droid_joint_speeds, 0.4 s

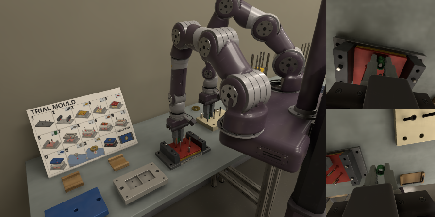R joints -17 38 11 126 1 5 29, 346 -99 129, 0 0 -100, -22 -98 0, 19. L joints -19 47 26 98 -2 8 8, 400 76 51, 1 0 -100, -22 -98 0, 19. Torso joints 854. Base. Camera -158 729 644, 63 -64 -44, -73 -68 -5

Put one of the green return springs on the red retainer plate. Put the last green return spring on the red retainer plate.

[0.00, 0.00, 0.00, 0.00, 0.00, 0.00, 0.00, 0.83, -0.01, 0.01, 0.00, -0.01, -0.04, 0.02, 0.02, 0.64, 0.000, 0.000, 0.000, 0.000]
